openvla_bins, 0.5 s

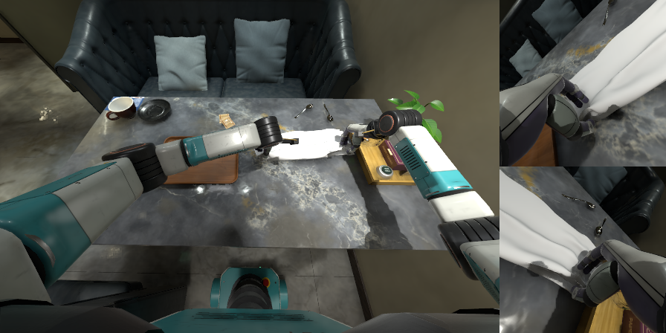R 397 -83 684, 0 63 78, -6 -78 63, 32, tips 14 24 122, 23 71 123, 6 71 122, -9 31 78, -18 32 69. L 56 -53 665, 0 62 78, 6 78 -62, 33, tips 15 -23 122, 24 -71 123, 6 -71 123, -8 -31 77, -19 -32 70. Camera 564, 0 -53 -85

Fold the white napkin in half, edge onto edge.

128 120 104 150 127 128 89 128 128 128 128 128 128 128 128 128 128 128 128 128 128 128 128 120 104 150 126 129 88 128 127 128 128 128 128 128 128 128 128 128 128 128 128 128
